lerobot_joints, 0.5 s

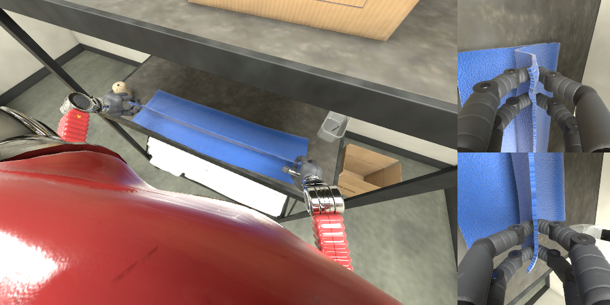R joints -15 14 -26 128 -11 -66 31, 399 -128 944, 70 11 -70, 71 -4 71, 0, tips 17 -5 146, 18 8 147, -18 6 148, -18 -5 147. L joints -18 32 43 88 -112 57 -45, 383 656 947, 75 0 -66, 66 0 75, 0, tips 19 7 147, 18 -6 147, -18 -8 148, -18 7 147. Torso joints 611. Head 25 63. Camera 69 26 1515, 41 19 -89, 42 -91 0
{"right_j1.pos": -15.1, "right_j2.pos": 13.9, "right_j3.pos": -25.9, "right_j4.pos": 128.2, "right_j5.pos": -11.2, "right_j6.pos": -65.6, "right_j7.pos": 31.1, "right_grip.pos": 0, "right_thumb_x.pos": 17.4, "right_thumb_y.pos": -5.2, "right_thumb_z.pos": 146.5, "right_index_x.pos": 18.4, "right_index_y.pos": 7.5, "right_index_z.pos": 147.4, "right_middle_x.pos": -18.4, "right_middle_y.pos": 6.4, "right_middle_z.pos": 147.7, "right_ring_x.pos": -18.4, "right_ring_y.pos": -5.0, "right_ring_z.pos": 147.0, "left_j1.pos": -17.9, "left_j2.pos": 32.3, "left_j3.pos": 42.7, "left_j4.pos": 88.1, "left_j5.pos": -111.8, "left_j6.pos": 57.1, "left_j7.pos": -44.9, "left_grip.pos": 0, "left_thumb_x.pos": 18.7, "left_thumb_y.pos": 6.9, "left_thumb_z.pos": 146.6, "left_index_x.pos": 18.4, "left_index_y.pos": -6.4, "left_index_z.pos": 147.3, "left_middle_x.pos": -18.4, "left_middle_y.pos": -7.7, "left_middle_z.pos": 147.7, "left_ring_x.pos": -18.4, "left_ring_y.pos": 7.2, "left_ring_z.pos": 147.0, "t1.pos": 610.6, "pan.pos": 24.5, "tilt.pos": 63.0}

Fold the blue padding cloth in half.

{"right_j1.pos": -3.6, "right_j2.pos": 9.5, "right_j3.pos": -26.3, "right_j4.pos": 127.1, "right_j5.pos": -16.5, "right_j6.pos": -69.9, "right_j7.pos": 28.4, "right_grip.pos": 0, "right_thumb_x.pos": 18.6, "right_thumb_y.pos": 26.2, "right_thumb_z.pos": 124.9, "right_index_x.pos": 18.4, "right_index_y.pos": -37.8, "right_index_z.pos": 111.7, "right_middle_x.pos": -18.4, "right_middle_y.pos": -38.8, "right_middle_z.pos": 111.4, "right_ring_x.pos": -18.4, "right_ring_y.pos": 38.9, "right_ring_z.pos": 112.0, "left_j1.pos": -8.7, "left_j2.pos": 35.0, "left_j3.pos": 40.5, "left_j4.pos": 88.2, "left_j5.pos": -111.1, "left_j6.pos": 55.7, "left_j7.pos": -42.2, "left_grip.pos": 0, "left_thumb_x.pos": 18.6, "left_thumb_y.pos": -25.3, "left_thumb_z.pos": 124.5, "left_index_x.pos": 18.4, "left_index_y.pos": 38.3, "left_index_z.pos": 111.0, "left_middle_x.pos": -18.4, "left_middle_y.pos": 37.1, "left_middle_z.pos": 112.8, "left_ring_x.pos": -18.4, "left_ring_y.pos": -36.7, "left_ring_z.pos": 112.8, "t1.pos": 610.2, "pan.pos": 24.6, "tilt.pos": 63.0}
